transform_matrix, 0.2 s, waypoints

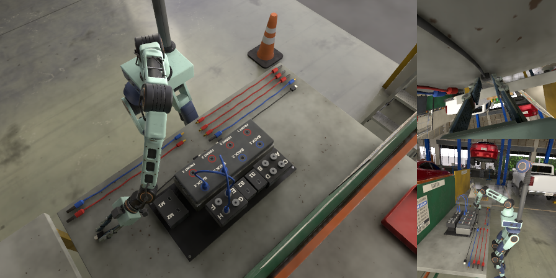R 435 -565 25, -14 -81 -57, 99 -16 0, 31. Base. Camera 881 -370 1161, -39 31 -87, 63 78 -1
matrix: 0.092 0.986 -0.137 0.435 0.563 -0.165 -0.810 -0.565 -0.821 -0.003 -0.570 0.025; gripper: 0.031
base: 0.000 0.000 0.000

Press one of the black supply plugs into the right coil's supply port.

matrix: 0.092 0.986 -0.136 0.435 0.564 -0.164 -0.810 -0.565 -0.821 -0.003 -0.571 0.024
